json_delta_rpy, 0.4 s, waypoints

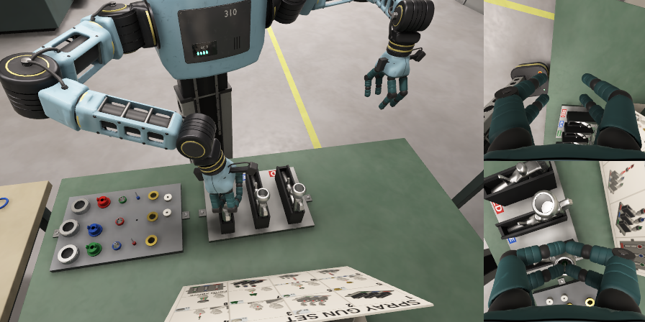R 485 -104 130, 15 27 -95, 85 -52 -2, 0, tips 19 -5 109, 19 8 108, -19 8 109, -19 -7 109. L 380 400 216, 9 -1 -100, 99 -9 9, 49, tips 19 33 131, 19 -33 131, -19 -33 131, -19 33 131. Base. Camera 830 -237 715, -59 26 -77, 40 92 1

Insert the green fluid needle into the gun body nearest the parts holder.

{"right": {"position": {"x": 0.2, "y": 0.0, "z": -0.4}, "grip": 0.20, "thumb": {"thumb_x": 0.0, "thumb_y": -14.2, "thumb_z": -0.2}, "index": {"index_x": 0.0, "index_y": 14.3, "index_z": 0.9}, "middle": {"middle_x": 0.0, "middle_y": 14.3, "middle_z": -0.1}, "ring": {"ring_x": 0.0, "ring_y": -15.4, "ring_z": -0.1}}, "left": {"position": {"x": 0.3, "y": 0.0, "z": -0.1}, "thumb": {"thumb_x": 0.0, "thumb_y": 0.6, "thumb_z": 0.1}, "index": {"index_x": 0.0, "index_y": -1.0, "index_z": 0.1}, "middle": {"middle_x": 0.0, "middle_y": -0.8, "middle_z": 0.0}, "ring": {"ring_x": 0.0, "ring_y": 0.1, "ring_z": 0.0}}, "base": {"forward": 0.1, "left": 0.0, "turn_left": 0.0}}
